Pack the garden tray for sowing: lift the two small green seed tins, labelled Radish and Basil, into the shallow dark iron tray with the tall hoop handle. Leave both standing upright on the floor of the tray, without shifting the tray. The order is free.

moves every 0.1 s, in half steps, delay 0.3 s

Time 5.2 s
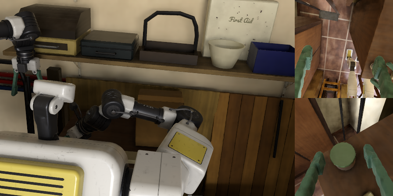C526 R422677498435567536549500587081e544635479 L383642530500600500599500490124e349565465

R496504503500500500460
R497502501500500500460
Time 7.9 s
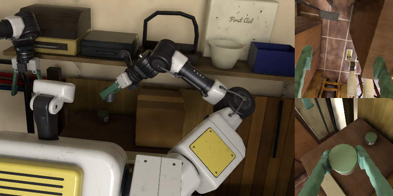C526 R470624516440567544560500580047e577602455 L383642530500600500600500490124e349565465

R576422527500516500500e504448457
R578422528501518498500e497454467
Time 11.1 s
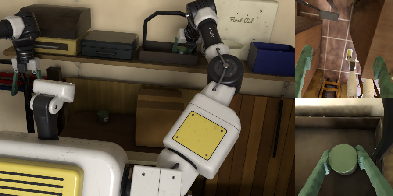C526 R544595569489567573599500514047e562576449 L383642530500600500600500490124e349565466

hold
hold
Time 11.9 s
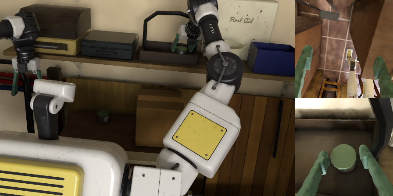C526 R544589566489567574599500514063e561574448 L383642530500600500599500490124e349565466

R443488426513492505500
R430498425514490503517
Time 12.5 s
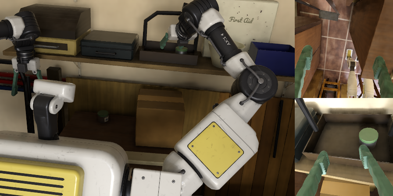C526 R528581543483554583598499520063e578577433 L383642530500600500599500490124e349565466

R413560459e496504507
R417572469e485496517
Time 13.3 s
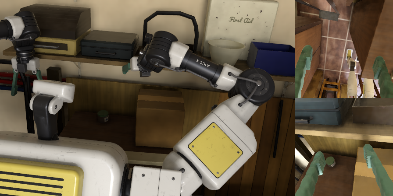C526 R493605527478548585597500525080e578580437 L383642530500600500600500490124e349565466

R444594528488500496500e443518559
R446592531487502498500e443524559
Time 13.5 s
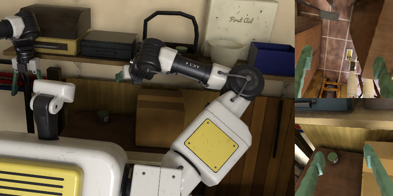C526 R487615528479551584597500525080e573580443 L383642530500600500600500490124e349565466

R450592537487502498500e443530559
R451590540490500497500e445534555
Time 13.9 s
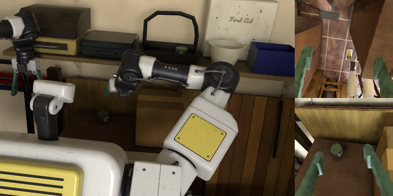C526 R475635534481558579597500524080e561584456 L383642530500600500600500490124e349565466

R458584548492498498500e454546542
R463574546494498499500e460544536
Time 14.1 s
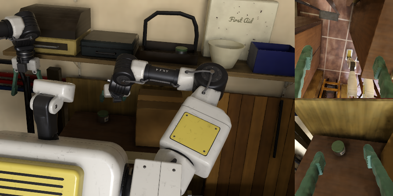C526 R469645539481562577597500524080e555587462 L383642530500600500600500490124e349565466

R472562537496496500500e472542529
R480544530498496499500e484532519
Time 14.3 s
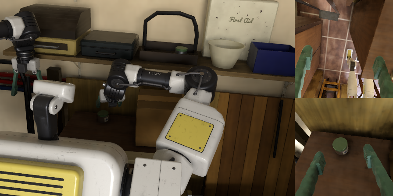C526 R464654544482565574597500524080e549592467 L383642530500600500600500490124e349565466

R492526521e496520509
hold
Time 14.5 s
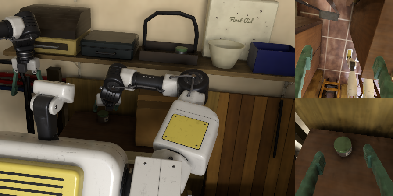C526 R461662549482567572597500525080e545597471 L383642530500600500600500490124e349565466

R500500500
hold
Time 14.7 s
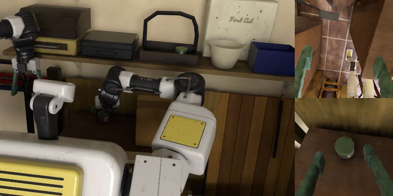C526 R459666552481567571597500526080e542600474 L383642530500600500600500490124e349565465

hold
R498510513
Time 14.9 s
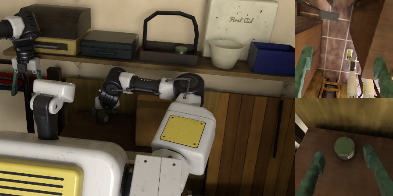C526 R459667553481567572597500526080e542601474 L383642530500600500600500490124e349565466

R494528530
R490544542
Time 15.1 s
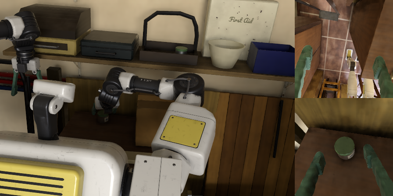C526 R459667552481567572597500526080e542601474 L383642530500600500600500490124e349565466

R489548544
R490544538e487528512
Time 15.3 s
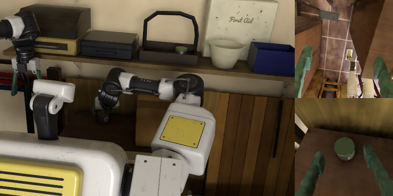C526 R459668554481567572597500526080e542602474 L383642530500600500600500490124e349565466

R495534529502498501460e489520508 Le500498500
R495520520502498501460
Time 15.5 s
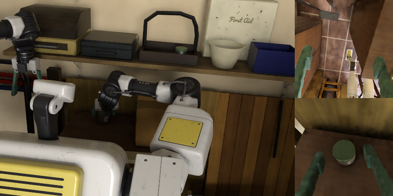C526 R457674559481567571597500526080e540606476 L383642530500600500599500490124e349565466

R499524506500500500460
R498496508502500501460
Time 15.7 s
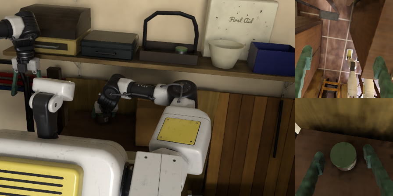C526 R457677563481567572597500526080e538609478 L383641530500600500599500490124e348564466

R500504500500500500460
R500502500500500500460
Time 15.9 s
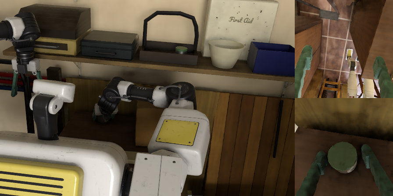C526 R456681564480567571596500527067e537611478 L383643530500600500600500490124e348565466

R500502500500500500490
R500502500500500500490
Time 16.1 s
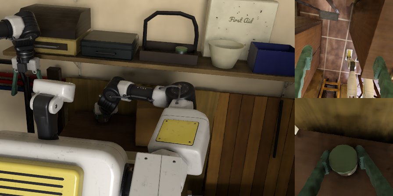C526 R456680565480567572596500527048e537611478 L383642530500600500600500490124e349565465

R500502500500500500490
hold
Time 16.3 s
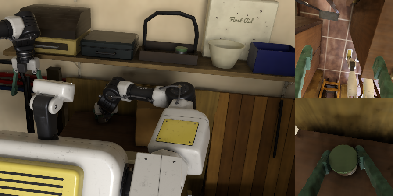C526 R456680565480567572596500527047e537611479 L383642530500600500600500490124e349565465

hold
R500482500
R501460498
R507434486
R515422470e520448479
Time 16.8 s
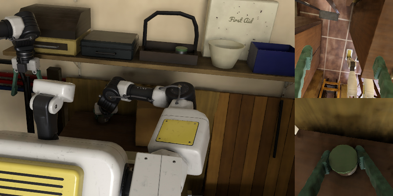C526 R456680565480567572596500527047e537611479 L383642530500600500600500490124e349565466

R527416455e530442472
R536416446e539442466
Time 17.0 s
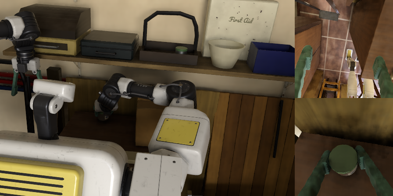C526 R456675564480567572596500527047e537610478 L383642530500600500599500490124e349565466

R540418439
R542422438498498499500
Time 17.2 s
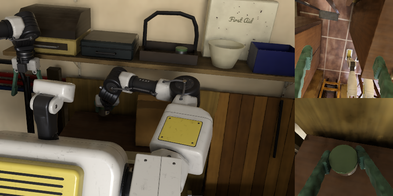C526 R458666561480566572596500527047e539604476 L383642530500600500599500490124e349565465

R544424439
R546422440498496499500
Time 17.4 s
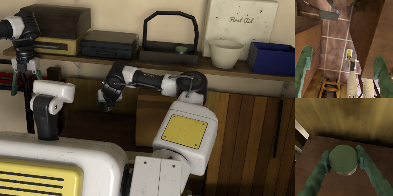C526 R462657554480566572596500527047e544599472 L383642530500600500600500490124e349565465

R545418442498496499500e551456447
R546416445497496501500e550458445
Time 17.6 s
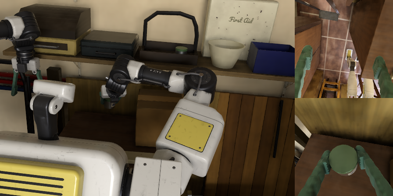C526 R467649548480566572596500528047e549594468 L383642530500600500600500490124e349565465

R546414449497494501500e548464444
R547414456498492499500e546470445
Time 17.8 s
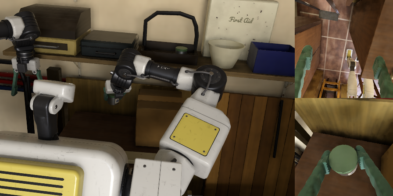C526 R471641541478566572596500529047e555590463 L383642530500600500600500490124e349565465

R546412463500492500500e542474447
R547408470500492500500e537476449
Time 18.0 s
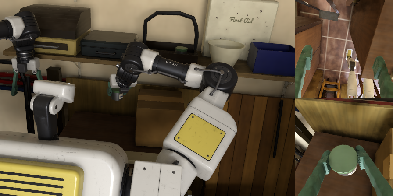C526 R476632535477567571595500531047e560585457 L383642530500600500600500490124e349565465

R549404478498492499500e529476452
R551406488498492499500e521478459
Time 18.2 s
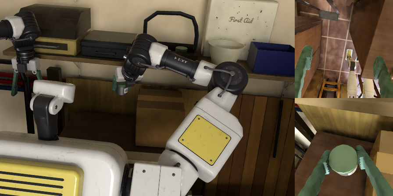C526 R481623531475567570594500534047e565582451 L383642530500600500600500490124e349565465

R554406500500494500500e514478464
R554410514500496500500e503478472
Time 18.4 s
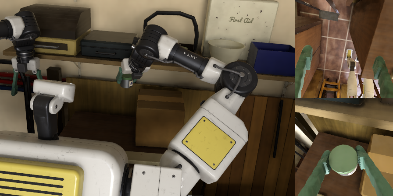C526 R486613528473567569593500536047e569579446 L383642530500600500599500490124e349565465

R557414529500498500500e489476481
R556422544e479474489
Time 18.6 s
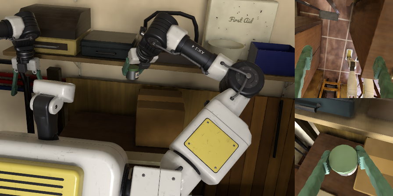C526 R492602527471567568592500539047e572577441 L383642530500600500600500490124e349565465

R560434559503504499500
R558446572503510499500
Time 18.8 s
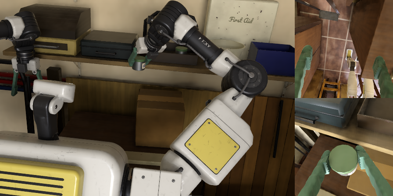C526 R498593528469567567591501541047e572575438 L383642530500600500599500490124e349565466

R555462586503516499500
R549478594501520498500
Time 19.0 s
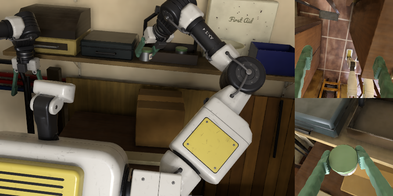C526 R504585533469567567591501541047e570572437 L383642530500600500599500490124e349565465

R538494593501524498500
R526506587503526499500
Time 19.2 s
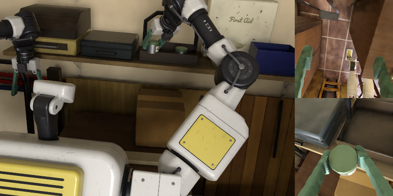C526 R511580541471567568593501538047e566569438 L383642530500600500600500490124e349565465

R512512569504524497500
R504512549503520499500
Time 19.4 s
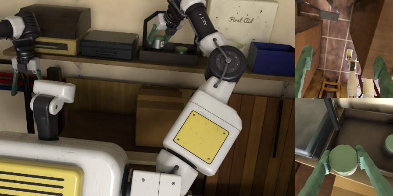C526 R516578551476568570595501531047e558567442 L383642530500600500599500490124e349565465

R500506527
hold
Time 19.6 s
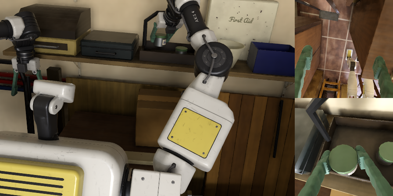C526 R518579560483568572597501523047e551566446 L383642530500600500599500490124e349565465

hold
hold
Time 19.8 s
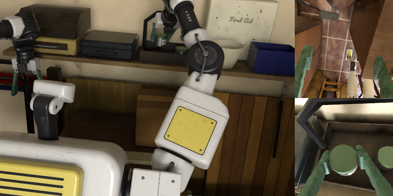C526 R518580564487567573599501517047e546567449 L383642530500600500599500490124e349565465

R496516516
R493530532
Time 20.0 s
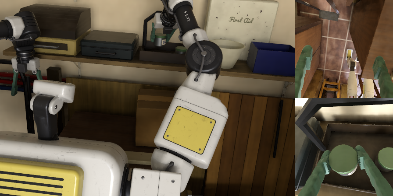C526 R518580564488567573599500516047e545567450 L383642530500600500600500490124e349565465

R491542536e499516520
R493544528e512516513
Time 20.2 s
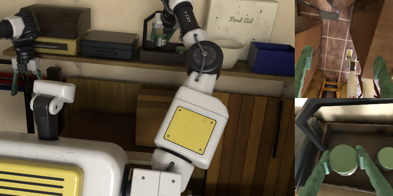C526 R519580564487567573599500516047e545567450 L383642530500600500600500490124e349565465

R495542518
R500536509
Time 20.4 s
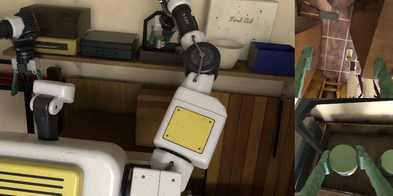C526 R518584568488567573599500516047e544569452 L383642530500600500600500490124e349565465

R501526503500500500500
R499520502
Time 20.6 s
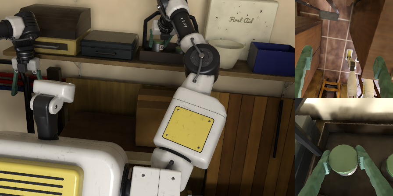C526 R517589571488567573599500516047e545570453 L383642530500600500599500490124e349565465

R499512502
R499508502500500500516
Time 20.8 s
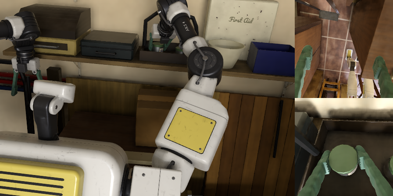C526 R517593572488567573599500516047e548572454 L383642530500600500600500490124e349565465

hold
hold
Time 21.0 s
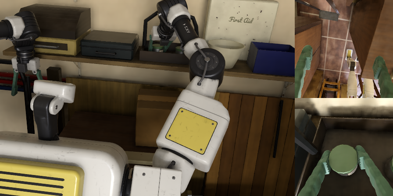C526 R517594572488567573599500516047e549574454 L383642530500600500600500490124e349565465

R500502500
hold
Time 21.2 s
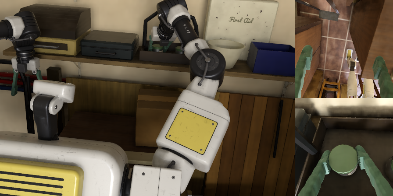C526 R517595572488567574599500516048e550574454 L383642530500600500600500490124e349565465

hold
hold
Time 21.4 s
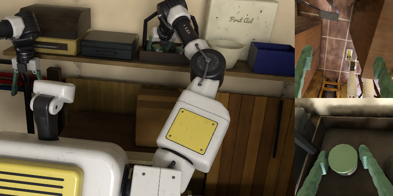C526 R517595572488567573599500516063e550574455 L383642530500600500600500490124e349565465

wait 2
R500476491
R503450477
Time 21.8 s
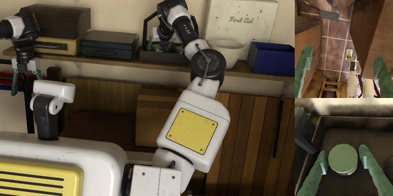C526 R517595572488567573599500516063e550574454 L383642530500600500600500490124e349565465

R506442452500496500500
R511452429500490500500
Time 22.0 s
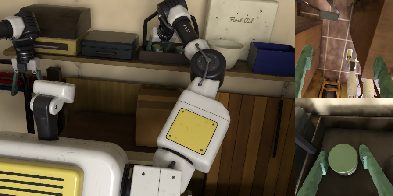C526 R517595572488567573599500516063e550574454 L383642530500600500600500490124e349565465

R517466412500482500500
R521476401500478500540e582496440
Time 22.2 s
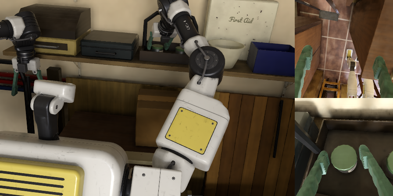C526 R517588569488567573599500517063e548572453 L383642530500600500599500490124e349565465

R519486395498474499540e583504437
R516492394497474501540e579514441
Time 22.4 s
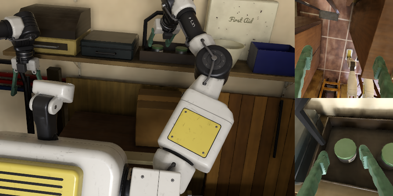C526 R518584561484567573598500521063e552570449 L383642530500600500600500490124e349565465

R512496401497474501540e568520449
R513498412497476501540e556518455
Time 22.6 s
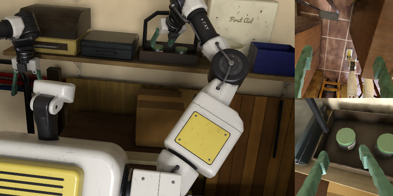C526 R520581550479566572596499529063e561569442 L383642530500600500600500490124e349565465

R510500431498482499538
R507502450498488499500
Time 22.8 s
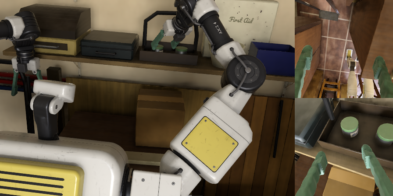C526 R522581539472566569593500538079e570571436 L383642530500600500600500490124e349565465

R502502474497492501500
hold
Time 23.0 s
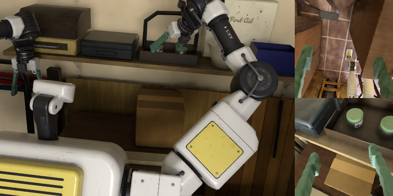C526 R523580530467566567589500545108e576573431 L383642530500600500600500490124e349565465

R499500502
hold
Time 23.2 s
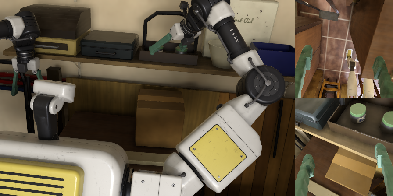C526 R524581525465566566588499548124e580574428 L384642530500600500599500490124e349565466

hold
hold
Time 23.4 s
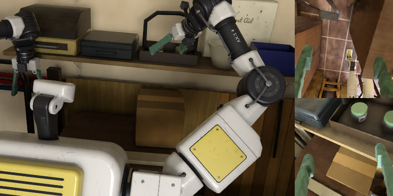C526 R524580525463567565587500549124e580575427 L383642530500600500599500490124e349565466

hold
hold
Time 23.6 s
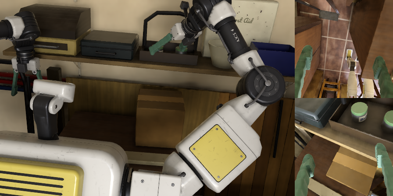C526 R524580525463567565587500549124e580575427 L383642530500600500599500490124e349565466

hold
hold
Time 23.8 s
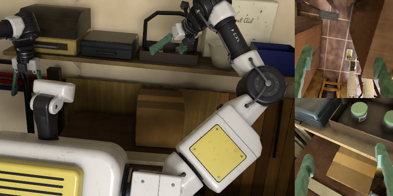C526 R524580525463567565587500549124e580575427 L383642530500600500599500490124e349565466

hold
hold
